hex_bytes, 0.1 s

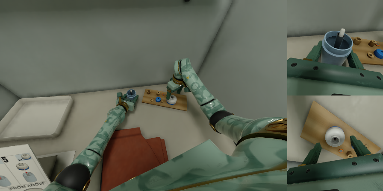R 189 522 435, 0 100 0, -84 0 -54, 80. L -78 558 459, 32 30 90, 94 0 -33, 63. Base. Camera 600, 0 77 64, 100 0 0

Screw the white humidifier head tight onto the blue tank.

7FD7F784280080080045D800800800800800800853800800800
